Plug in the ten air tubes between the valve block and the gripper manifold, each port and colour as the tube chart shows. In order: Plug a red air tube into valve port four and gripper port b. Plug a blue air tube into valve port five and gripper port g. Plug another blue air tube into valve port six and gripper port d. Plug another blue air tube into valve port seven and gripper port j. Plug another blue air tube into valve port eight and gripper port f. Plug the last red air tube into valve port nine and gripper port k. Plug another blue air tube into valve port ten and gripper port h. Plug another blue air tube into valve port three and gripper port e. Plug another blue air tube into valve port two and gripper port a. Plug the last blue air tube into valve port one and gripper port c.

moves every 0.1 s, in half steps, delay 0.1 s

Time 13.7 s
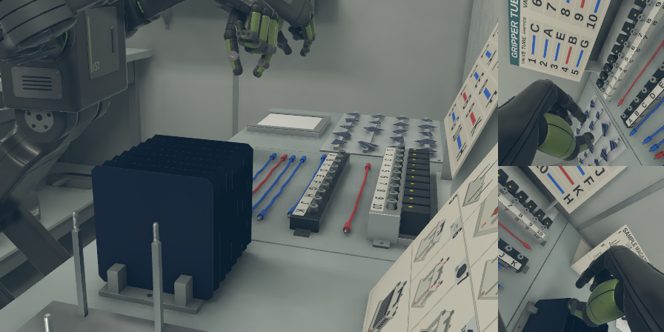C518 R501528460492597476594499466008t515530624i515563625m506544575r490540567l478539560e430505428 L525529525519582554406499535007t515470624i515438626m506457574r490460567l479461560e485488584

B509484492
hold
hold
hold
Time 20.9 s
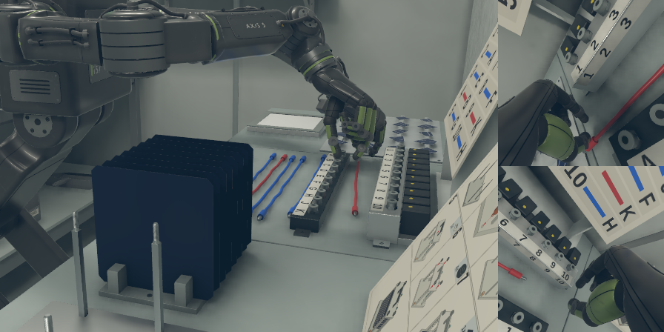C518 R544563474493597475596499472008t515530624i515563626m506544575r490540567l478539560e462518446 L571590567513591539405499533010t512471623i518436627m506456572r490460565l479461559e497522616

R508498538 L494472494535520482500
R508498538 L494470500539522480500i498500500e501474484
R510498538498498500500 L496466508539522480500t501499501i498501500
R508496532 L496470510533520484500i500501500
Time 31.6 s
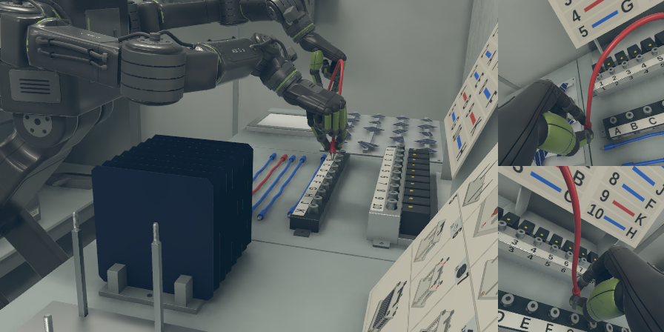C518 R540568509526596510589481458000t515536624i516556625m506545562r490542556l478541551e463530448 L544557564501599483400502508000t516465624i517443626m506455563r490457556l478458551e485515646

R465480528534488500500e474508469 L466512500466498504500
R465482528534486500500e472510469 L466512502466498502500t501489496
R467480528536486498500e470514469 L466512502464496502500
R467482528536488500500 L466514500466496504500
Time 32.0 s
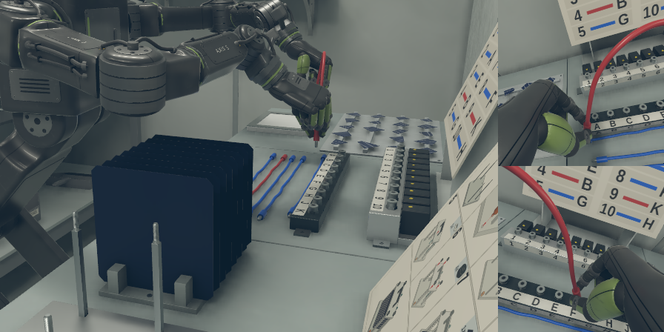C518 R533564516523590537593491463000t515536624i516556625m506545562r490542556l478541551e457533441 L536559564500591459400502505000t515464624i517443626m506455563r490457556l478458551e477521656

R467484528534488500500 L468512500468496504500
R473486521526490499500 L472510499474498503500
R483490513518494499500 L480506501482500503500
R490494506510496502500 L490502498490500500500
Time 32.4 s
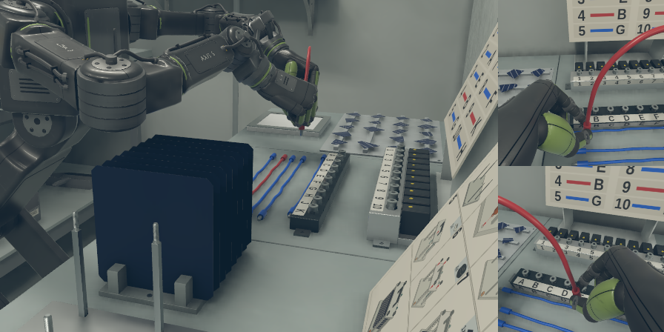C518 R527561523520579558595498470000t515536624i516556625m506545562r490542556l478541551e453536438 L530562563499579439400500503000t515464624i517443626m506455563r490457556l478458551e471525662

L496500498t503489497
hold
hold
hold
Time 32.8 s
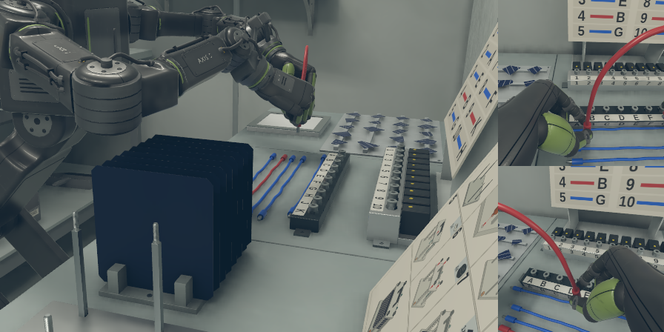C518 R527561523519578560596500471000t515536624i516556625m506545562r490542556l478541551e452536437 L530562563499578438400500503000t515464624i517443626m506455563r490457556l478458551e470525662

hold
hold
R508496498502500498500t504517494i503484494r500501499 L500500496500494500500
R522496493 L504502492500486500500
R539498486502502500500 L509504486502478498500
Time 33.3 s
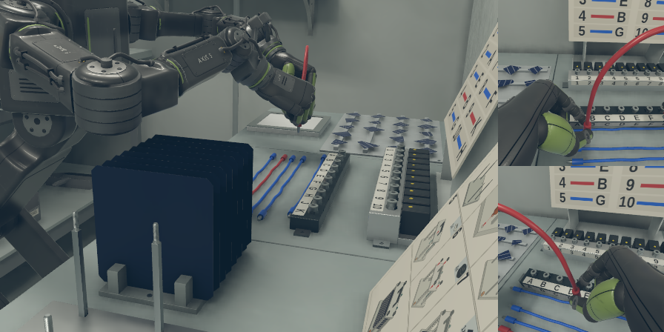C518 R529560522519578560596499471000t515536624i517557626m506545562r490543556l478541551e453536438 L530562562502578438400500498000t515464624i517443626m506455563r490457556l478458551e471526661

R553496481502504500500 L515504481502470496500e532508466
R561494481504504500500 L517502477502464496500e538508462
R563494481 L519502477502462496500e542512454
R563494479502502498500 L517504477502462496500t503488496i501512496e543516446
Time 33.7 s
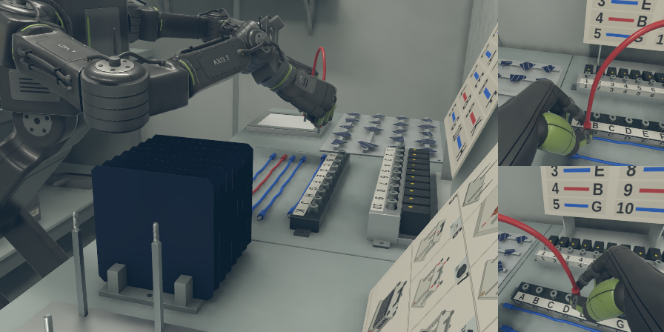C518 R540560519520576561595500469000t515536624i517557626m506545562r490543556l478541551e456535441 L534564559517579441403503476000t515464624i517443626m506455563r490457556l478458551e479528653

R563496481504504498500 L517504477504464496500e543514440
R563500485504504498500 L517508477504464496500t503486495i502514495e543514432
R566502491502504498500 L519510479502462496500t503483494i503516494
R566508499502504498500 L519512481502462496500t502481493i503518493
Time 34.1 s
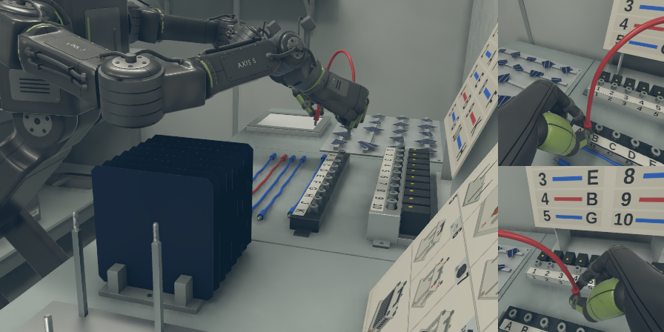C518 R555560516521575563594500467000t515536624i517557626m506545562r490543556l478541551e462535448 L540565554534579449413506451000t517464624i516443626m506455563r490457556l478458551e488532640

R564512503504504498500e534498548 L519512483504464496500t501488496i501511496
R562516505504504498500 L519514483504464496500t501486495i502514495
R560514505502504498500 L519514483502462496500t501490497i502510497
R548518506502504500500 L519516483502464496500
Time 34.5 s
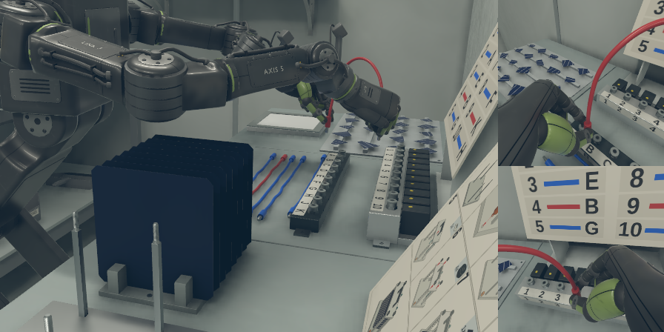C518 R570563516523573564594500465000t515536624i517557626m506545562r490543556l478541551e469535459 L545569551549578462430509429000t517464624i516443626m506455563r490457556l478458551e494535624

R536518506 L517518485502468496500i502511496
R522522507 L515524487502478498500e508510452
R510522507 L512528491502488498500
R502518506 L508522496
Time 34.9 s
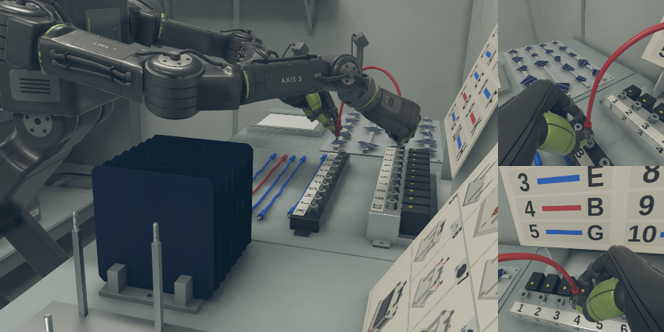C518 R578569518524573564593501464000t515536624i517557626m506545562r490543556l478541551e472537466 L550575548558578475447512416000t517464624i516444626m506455563r490457556l478458551e495538614

R500508504 L504516498500498500500
R500502502
hold
R496498500
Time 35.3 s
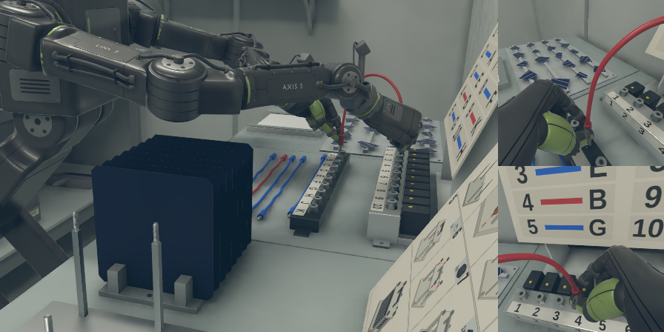C518 R578570518524573564593501464000t515536624i517557626m506545562r490543556l478541551e472537467 L551577548558578475448512415000t517464624i516444626m506455563r490457556l478458551e495540613

L498498502
hold
R496502500 L498504500502500502500
R494508500498500498500 L496508500504500502500
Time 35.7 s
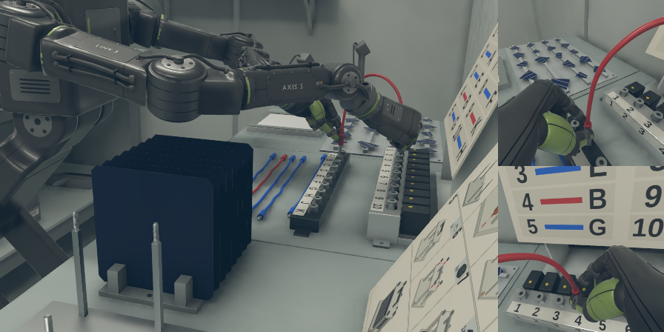C518 R578570518524573564593501464000t515536624i517557626m506545562r490543556l478541551e472538467 L551577548558578476448512416000t517464624i516444626m506455563r490457556l478458551e495540612

R494510500 L496510500
R496510498 L498510500t500489496i501510497
R498510500 L498510500
R498508502 L498508502
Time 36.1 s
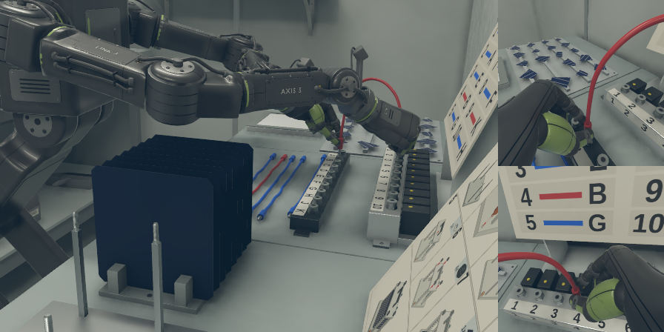C518 R578573518525573564593500464000t515536624i517557626m506545562r490543556l478541551e471539467 L550580548557579477448513416000t516464624i516443626m506455563r490457556l478458551e495541612

hold
R496500500 L498500500t500498500i501506498
R496500500 Lt500499500i501505498m500501502r500500501l500500501
Lt499502502i500498501m500502512r500503510l501503509
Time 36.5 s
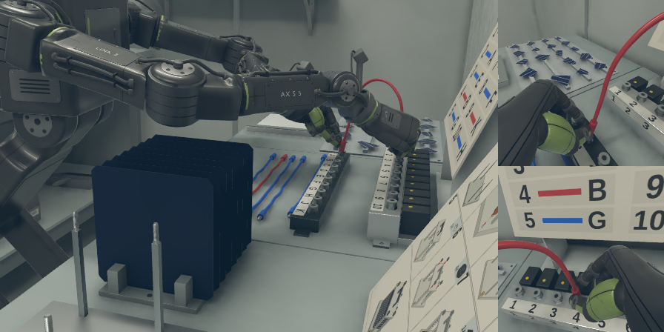C518 R578574518525573564593500464000t516536624i517557626m506545562r490543556l478541551e471539467 L550581548557579477448513416000t516460623i517449625m506455563r490457556l478458551e495542612

Lt499500502
Lt499498501m500500508
Lt500496500
Lt501493497i501509497m500500499l500499499
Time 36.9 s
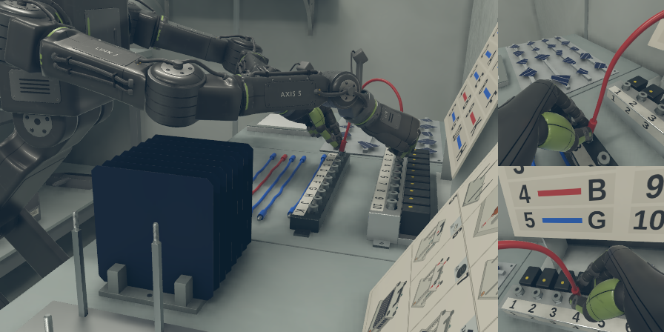C518 R578574518525573564593500464000t516536624i517557626m506545562r490543556l478541551e471539467 L550581548557579477448513416000t515460625i517446626m506457574r490460565l479461560e495542612

Li501510497m500500497r500500497l500500498
Lt501494498l501500497
Lm500500497r500500497l501500497
Lm500500497r500500497
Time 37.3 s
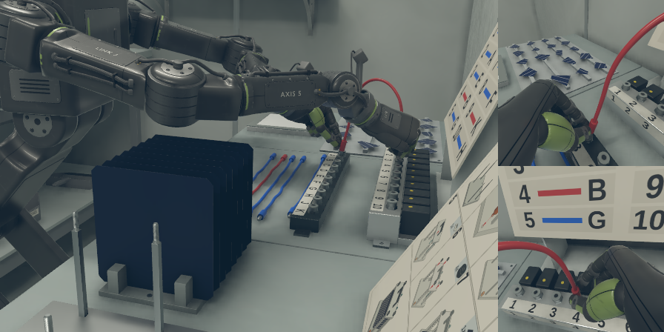C518 R578574518525573564593500464000t516536624i517557626m506545562r490543556l478541551e471539467 L550581548557579477448513416000t515459624i517448625m506457571r490460563l479461557e495542612

Lm500500497r500499498l500499498
Lm500500497r500499498
Lm500499498l500499498
Lr500499499
Lr500499499
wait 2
Lt501495498i501506498l500500501
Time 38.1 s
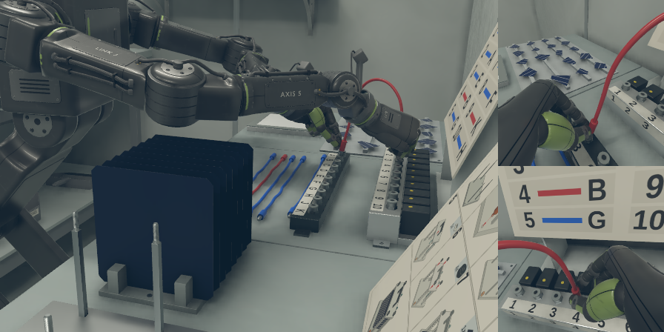C518 R578574518525573564593500464000t516536624i517557626m506545562r490543556l478541551e471539467 L550581548557579477448513416000t515459624i517448626m506456567r490458559l478460554e495542612

Lt501502499i500498499m500501503r500500502l501501502
Lt500508500i499491500m500500506l500501504
Lt500510500i499489500m500500506r500503504
Lm500501503r500502504l500500503
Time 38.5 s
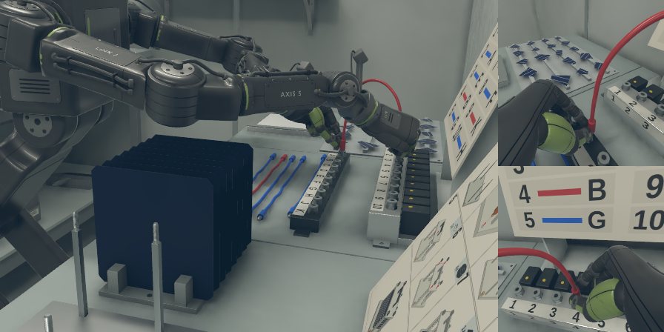C518 R578574518525573564593500464000t516536624i517557626m506545562r490543556l478541551e471539467 L550581548557579477448513416002t515465624i516441625m506456572r490459562l478461557e495542612

Lm500500502
hold
Lr500499501l501500501
Rt504516494i502483493 Lr500499501
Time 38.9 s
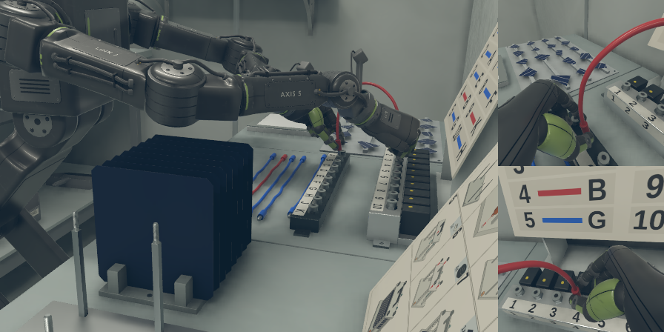C518 R578574518525573564593500464000t516536624i517557626m506545562r490543556l478541551e471539467 L550581548557579477448513416008t515469624i516437625m506456574r490460565l479461559e495542612

hold
hold
hold
hold
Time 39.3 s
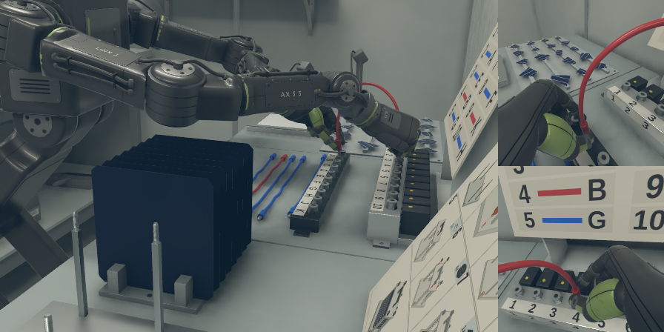C518 R578574518525573564593500464000t516536624i516557626m506545562r490543556l478541551e471539467 L550581548557579477448513416008t515470624i516437625m506456574r490460566l479461559e495542612

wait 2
L494498502493502488500
L492500504487504479500
L494500504487504481500
L496498502494502490500
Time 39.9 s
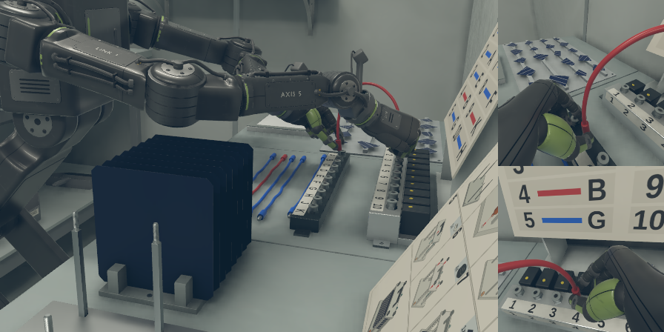C518 R578574518525573564593500464000t516536624i516557626m506545562r490543556l478541551e471539467 L550581548564571471447513416008t515470624i516437625m506456574r490460566l479461559e494544615

L498498500498500496500
hold
hold
hold
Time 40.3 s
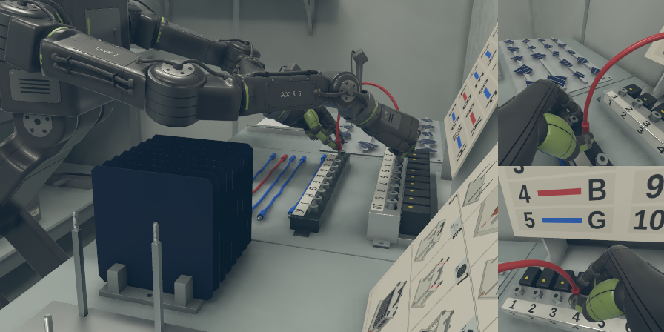C518 R578574518525573564593500464000t516536624i516557626m506545562r490543556l478541551e471539467 L550581548566569470448513416008t515470624i516437625m506456574r490460566l479461559e493544616

Rt502516494 L498500500
L500500500
L500500500e502494498
hold
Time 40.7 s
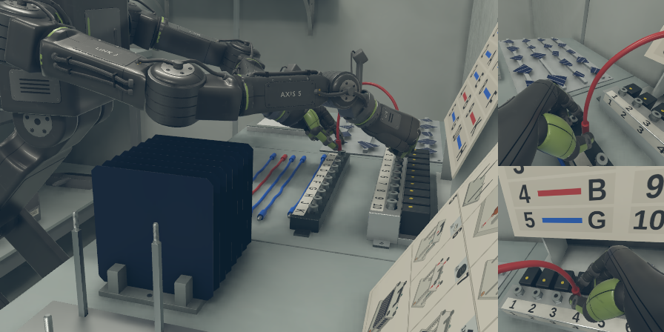C518 R578574518525573564593500464000t515536624i516557626m506545562r490543556l478541551e471539467 L550581548566569470448513416008t515470624i516437625m506456574r490460566l479461559e493544616

hold
hold
Lt500496500i500505500
hold
Li500505500
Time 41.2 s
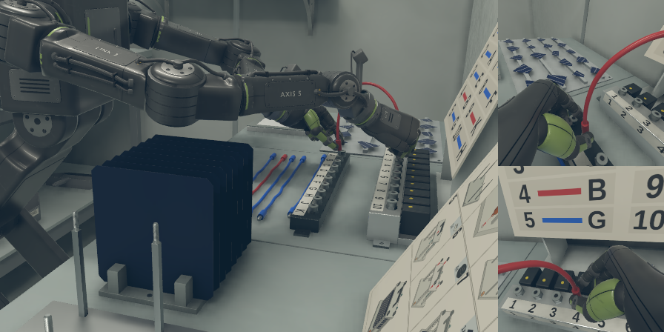C518 R578574518525573564593500464000t515536624i516557626m506545562r490543556l478541551e471539467 L550581548566569470448513416003t515467624i516441626m506456574r490460566l479461559e494544616

Lt500497500i501505500
Lt500501500i500503500
Lt501495499i501506498m500500499r500500499l500500499
Lt501488496i502512495m500500497r500500497l500500497
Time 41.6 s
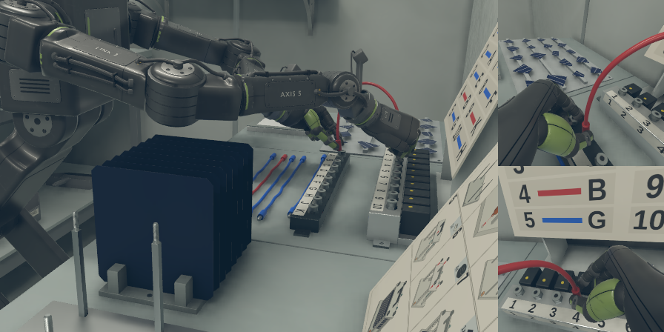C518 R578574518525573564593500464000t515536624i516557626m506545562r490543556l478541551e471539467 L550581548566569470448513416002t515467624i516444626m506456574r490460566l479461559e494544616

Lt502482494i503515493
Lm500500497r500500497l501500497
Lt502483494i502515494m500500497r500500497
Lm500500497l501499498
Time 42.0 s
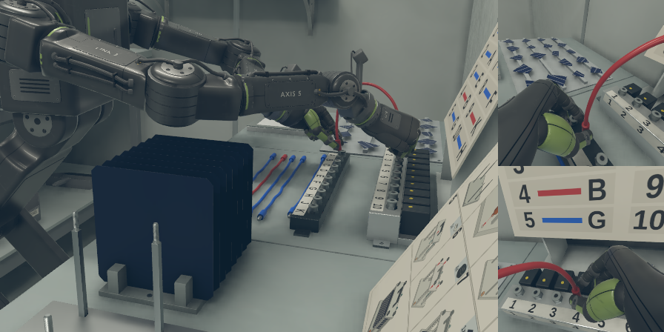C518 R578574518525573564593500464000t515536624i516557626m506545562r490543556l478541551e471539467 L550581548566569470448513416000t515465624i516445625m506456570r490460562l479460556e494544616

Lm500500497r500500497l500500498
hold
Lm500500497r500499497l500500498
L498494502
L498488502i503515494m500500497l500499498
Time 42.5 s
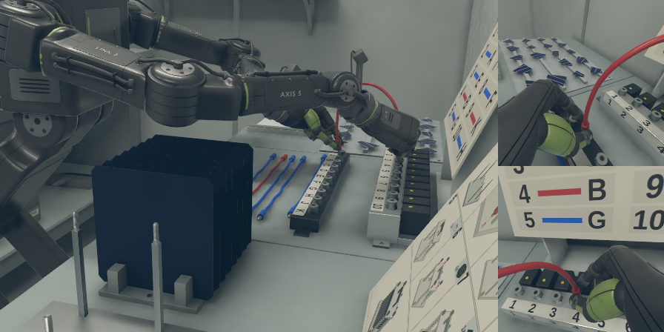C518 R578574518525573564593500464000t515536624i516557626m506545562r490543556l478541551e471539467 L550581548566569470448513416000t515465624i516444625m507456566r490460558l479460553e494544616

L500484500
L500484500t503484495m500499497r499499499l500499499
L498486500
hold
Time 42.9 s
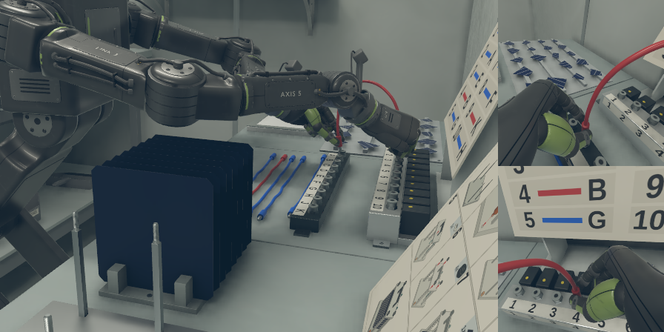C518 R578574518525573564593500464000t515536624i516557626m506545562r490543556l478541551e471539467 L550578548566569470448513416000t514464624i517444625m507455563r490459557l478459551e494542616

Lr500498499l500499499
hold
hold
L500500498494500508500
L502502498491500518500
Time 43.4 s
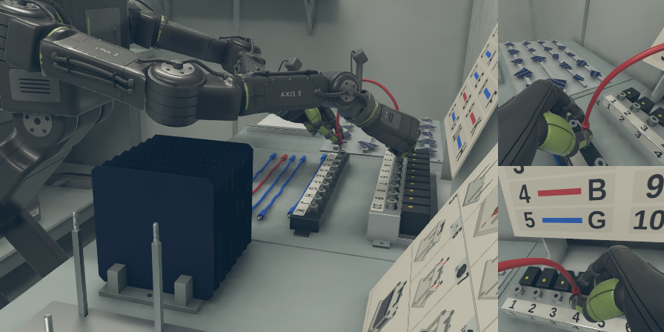C518 R578574518525573564593500464000t515536624i516557626m506545562r490543556l478541551e471539467 L550578548565569469448512416000t515464624i517444625m507455562r490457556l478458551e494542616

L502504498491500518500
L500506500493500514500t504484494
L500506500496500508500
L500506500
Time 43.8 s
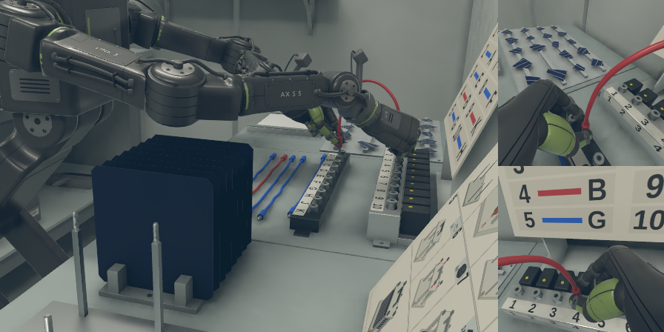C518 R578574518525573564593500464000t515536624i516557626m506545562r490543556l478541551e471539467 L551580548556575465447500415000t515464624i517444625m507455562r490457556l478458551e494543617

Rt501515495i503483493 L500506498
L502504498
hold
hold
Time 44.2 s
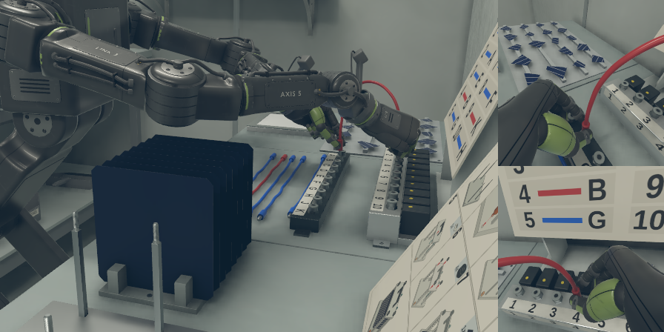C518 R578574518525573564593500464000t515536624i516556625m506545562r490543556l478541551e471539467 L551581547556575465447500415000t515464624i517444625m507455562r490457556l478458551e493543617

Rt503520492i504480491m500500501 L498502500t504481493i502519492l500500501
R498502502t505530486i506470484r500500501l500500501 Lt506470486i505529485m500500501
R498504502t505534483i507467481 L498504498t506467483i507532482
R498506500i507466481r499500500 L498506498t506467483
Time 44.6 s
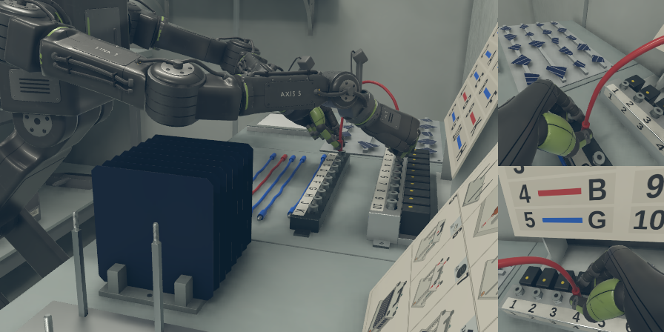C518 R578574518525573564593500464000t515537624i516556625m506545563r490543556l478541551e471539468 L551582548556575465447500415000t515463623i516444625m507455563r490457556l478458551e493544617

R498510500i507466480 L498510498i507533482l501500500
R498514500l500500499 L498512498m500500499e502496498
R498514500 L498512498e502496498
R498512500 L498510498e500502498
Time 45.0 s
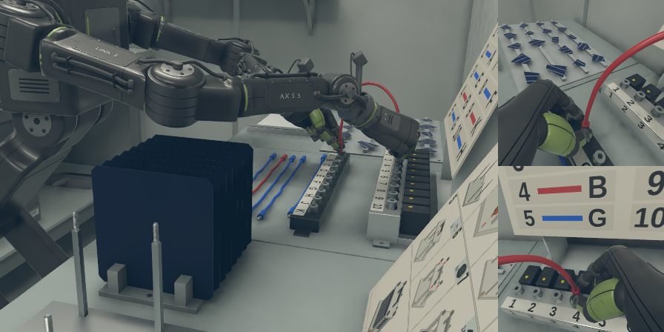C518 R578575518525573564593499464000t515537624i516556625m506545563r489543556l478542551e471540468 L551583548557574465447501415000t516463623i516444625m507455563r490457556l478458551e494543616

Le498508498
hold
hold
R498512500 L498510496
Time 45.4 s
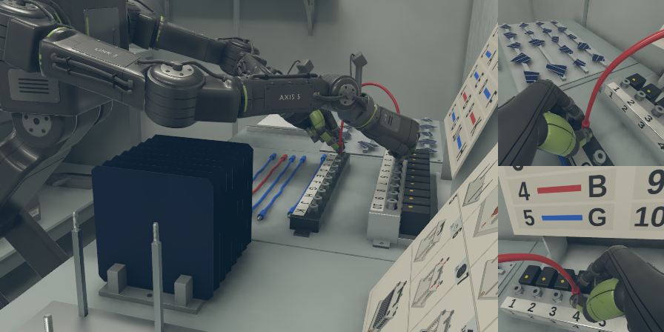C518 R578575518525573564593499464000t515537624i516556625m506545563r489543556l478542551e471540468 L551583548557574465447500415000t516463623i516444625m507455562r490457556l478458551e493544616

R498514500
R498518500 L498516496
R498522500 L498520496
R496526500 L498524496
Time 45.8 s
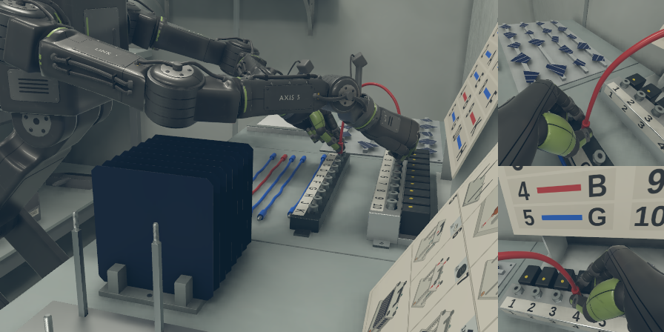C518 R578575518526572564593499464000t515537624i517556625m506545563r489543556l478542551e471541468 L551583547557574465447501415000t516463623i516444625m507455562r490457556l478458551e493544616

R496530500 L498528496
R498532498 L498528496
R498526500 L496524496t503468484i507534480
R498522500 L498520496
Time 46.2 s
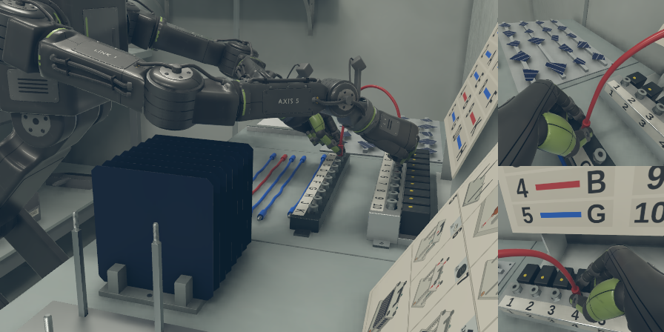C518 R578577518526572564593499464000t516537624i517556625m506545563r489543556l478542551e471542469 L551585547558574465447501415000t517462623i516443625m507455562r490457556l478458551e493545616

R498518500 L498514496
R498512500 L498508498
R498508500 L498506498
L498506498
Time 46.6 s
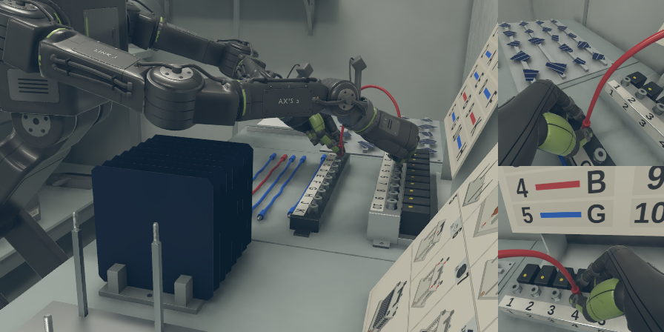C518 R578576518525573564593499464000t516537624i517556625m506545563r489543556l478542551e471541468 L551584547557574465447501415000t516463623i516444625m507455562r490457556l478458551e493545616

hold
hold
R498504500 L498502498
R498500500 L498498498
R498496500 L498494498
